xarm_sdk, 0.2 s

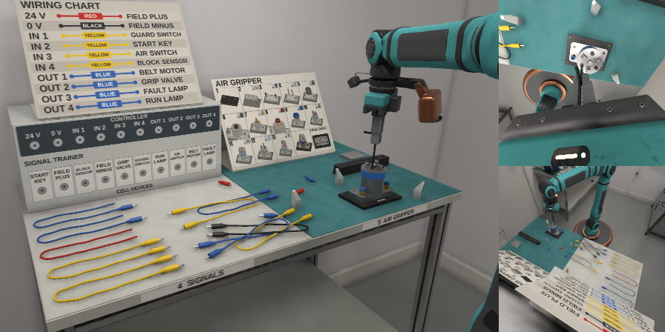R 572 -8 176, 1 -1 -100, 71 -71 1, 4. Base. Camera -397 497 485, 92 -17 -35, -17 -98 2
arm.set_servo_cartesian([571.9, -8.1, 176.2, 179.5, -0.1, 45.1])
arm.set_gripper_position(33)
base.move(0.0, 0.0, 0.0)

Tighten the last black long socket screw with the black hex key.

arm.set_servo_cartesian([572.1, -7.9, 175.1, 179.8, 0.4, 14.6])
arm.set_gripper_position(4)
base.move(0.0, -0.1, 0.0)
